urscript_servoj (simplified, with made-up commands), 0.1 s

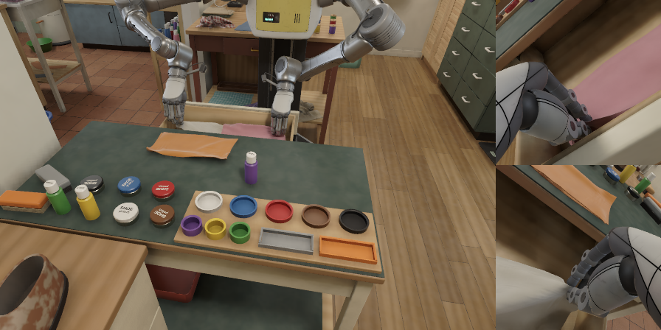R joints 35 77 -50 118 -140 58 -117, 537 -334 769, 2 0 -100, 100 -6 2, 0, tips 18 45 133, 24 61 135, 6 61 135, -11 57 131. L joints 81 30 -122 126 20 -80 137, 475 20 716, 0 0 -100, -100 4 0, 0, tips 17 -43 136, 26 -56 136, 6 -56 136, -11 -52 132. Torso joints 650. Base. Camera 1506 62 1376, -77 -11 -63, -15 99 0
right: servoj([0.6042, 1.3373, -0.8673, 2.0508, -2.4388, 1.0094, -2.0351])
right: rq_move(255)
right: set_thumb([0.018, 0.045, 0.133])
right: set_index([0.024, 0.061, 0.135])
right: set_middle([0.006, 0.061, 0.135])
right: set_ring([-0.011, 0.057, 0.131])
left: servoj([1.4191, 0.5216, -2.1354, 2.2023, 0.3429, -1.3882, 2.3905])
left: rq_move(255)
left: set_thumb([0.017, -0.043, 0.136])
left: set_index([0.026, -0.056, 0.136])
left: set_middle([0.006, -0.056, 0.136])
left: set_ring([-0.011, -0.052, 0.132])
set_torso([0.650])
set_base([0.000, 0.000, 0.0000])

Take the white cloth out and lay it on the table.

right: servoj([0.6052, 1.3791, -0.8540, 2.0486, -2.4083, 0.9737, -2.0499])
right: set_thumb([0.018, 0.050, 0.131])
right: set_index([0.024, 0.056, 0.134])
right: set_middle([0.006, 0.059, 0.134])
left: set_thumb([0.019, -0.059, 0.130])
left: set_index([0.023, -0.047, 0.133])
left: set_middle([0.006, -0.052, 0.134])
